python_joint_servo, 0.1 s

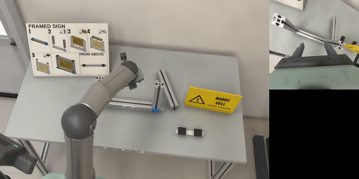R joints 3 8 -16 113 13 39 -54, 520 -126 283, 36 -1 -93, 42 -89 18, 72. Torso joints 476. Camera -268 -197 1475, 54 4 -84, 10 -99 2
arm.servo_j([0.051, 0.145, -0.272, 1.979, 0.224, 0.675, -0.940])
arm.gripper.move(0.072)
torso.move(0.476)

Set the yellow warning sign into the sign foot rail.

arm.servo_j([0.106, 0.198, -0.284, 1.888, 0.188, 0.773, -1.076])
